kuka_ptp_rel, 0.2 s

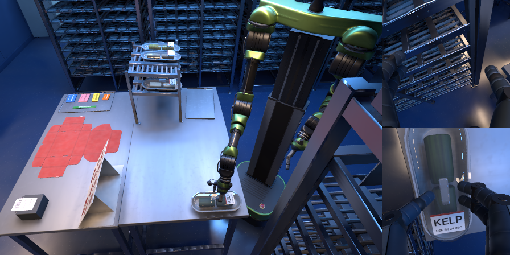R joints -17 26 54 4 -44 153, 650 -70 111, 4 -22 -98, -79 -61 11, 34, tips 0 -26 145, 12 24 147, -12 25 146. L joints -6 -43 140 11 -45 81, 380 248 324, 73 46 -51, 32 -88 -34, 116, tips 0 68 146, 12 -66 147, -12 -66 147. Torso joints 833. Base. Camera 1288 217 1289, -58 -42 -69, -59 81 0

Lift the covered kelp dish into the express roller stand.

R: PTP_REL {A1 -0.09, A2 1.40, A3 -4.89, A4 0.25, A5 3.49, A6 -0.30}
R: GRIP(33.7)
L: GRIP(116.4)
